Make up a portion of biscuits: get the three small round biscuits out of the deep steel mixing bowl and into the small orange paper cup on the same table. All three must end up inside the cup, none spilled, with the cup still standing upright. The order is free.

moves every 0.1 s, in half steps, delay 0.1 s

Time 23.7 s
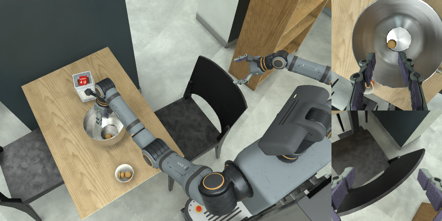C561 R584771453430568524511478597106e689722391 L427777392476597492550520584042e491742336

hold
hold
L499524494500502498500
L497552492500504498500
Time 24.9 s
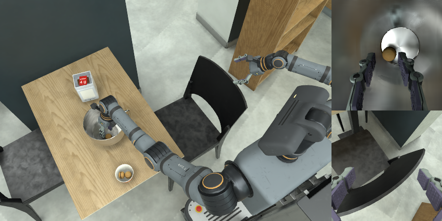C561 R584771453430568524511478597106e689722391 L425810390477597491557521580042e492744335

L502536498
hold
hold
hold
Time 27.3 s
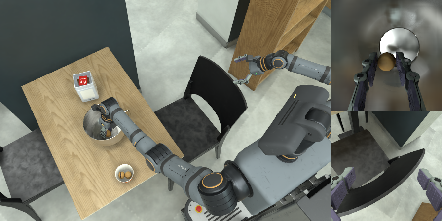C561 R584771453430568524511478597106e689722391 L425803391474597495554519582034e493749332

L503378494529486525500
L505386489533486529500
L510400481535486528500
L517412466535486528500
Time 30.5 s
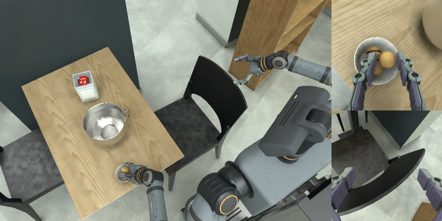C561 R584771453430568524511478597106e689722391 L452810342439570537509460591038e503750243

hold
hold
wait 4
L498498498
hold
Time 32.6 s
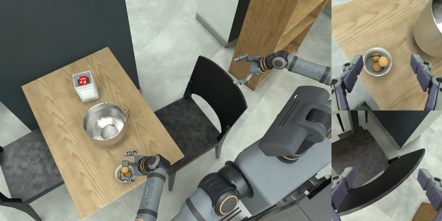C561 R584771453430568524511478597106e689722391 L456785339433572520504476597090e481729249

hold
L500496496
hold
hold
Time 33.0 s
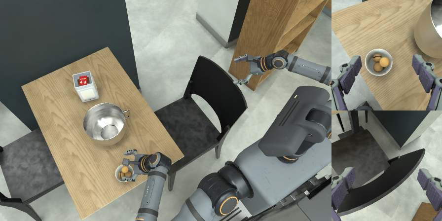C561 R584771453430568524511478597106e689722391 L456784339433571519503477597090e482731249

hold
hold
hold
hold
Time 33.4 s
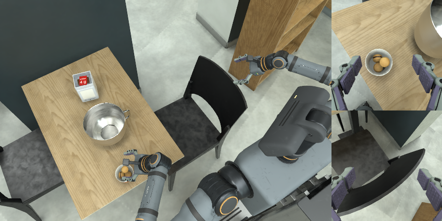C561 R584771453430568524511478597106e689722391 L456784339433571519503477597090e482731249

hold
hold
hold
hold
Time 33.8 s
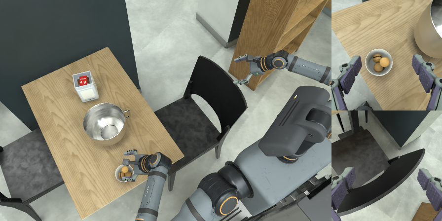C561 R584771453430568524511478597106e689722391 L456784339433571519503477597090e482731249

done
